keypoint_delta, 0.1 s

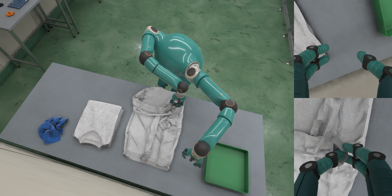R 223 1088 527, 0 100 -2, 100 0 -10, 0, tips 0 -5 143, 12 6 146, -12 6 145. L 272 1057 140, -1 100 -8, 69 -6 -72, 49, tips 0 34 146, 12 -32 146, -12 -33 147. Base. Camera 1218, 1 88 47, 100 -1 0

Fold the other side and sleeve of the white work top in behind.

R513522501503500502503500502t500509495i500491496m500492496 L500500500503500497497500503t500500500i500500500m500500500 B500500500
